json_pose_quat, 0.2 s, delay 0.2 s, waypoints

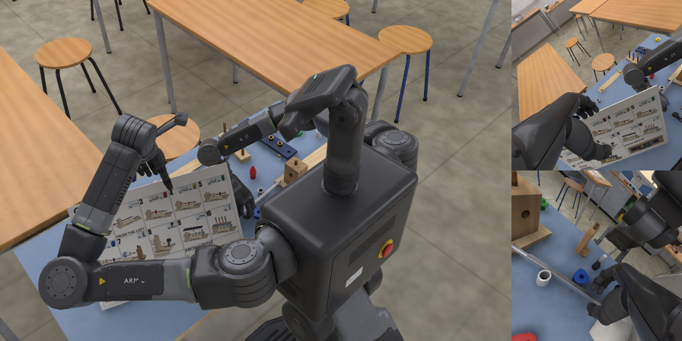R 385 -65 773, 0 -3 -100, -100 -9 0, 23, tips 15 28 124, 24 66 125, 6 66 125, -10 40 66, -22 39 60. L 405 162 1071, -24 -13 -96, -95 25 20, 66, tips 15 -6 125, 21 -87 126, 4 -87 125, -12 -88 122, -27 -87 110. Base. Camera -318 509 1878, 52 -47 -72, -67 -74 0
{"right": {"position": [0.385, -0.065, 0.773], "rotation": [0.009, 0.738, -0.674, 0.010], "gripper": 0.023, "thumb": [0.015, 0.028, 0.124], "index": [0.024, 0.066, 0.125], "middle": [0.006, 0.066, 0.125], "ring": [-0.010, 0.040, 0.066], "little": [-0.022, 0.039, 0.060]}, "left": {"position": [0.405, 0.162, 1.071], "rotation": [0.134, 0.611, -0.780, -0.022], "gripper": 0.066, "thumb": [0.015, -0.006, 0.125], "index": [0.021, -0.087, 0.126], "middle": [0.004, -0.087, 0.125], "ring": [-0.012, -0.088, 0.122], "little": [-0.027, -0.087, 0.110]}, "base": [0.000, 0.000, 0.000]}

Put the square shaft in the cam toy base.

{"right": {"position": [0.386, -0.064, 0.760], "rotation": [0.007, 0.739, -0.674, 0.010], "middle": [0.006, 0.065, 0.125], "ring": [-0.010, 0.040, 0.065], "little": [-0.021, 0.039, 0.059]}, "left": {"position": [0.348, 0.082, 1.047], "rotation": [0.123, 0.688, -0.712, -0.066], "thumb": [0.015, -0.006, 0.124], "little": [-0.028, -0.089, 0.109]}, "base": [0.000, 0.000, -0.001]}
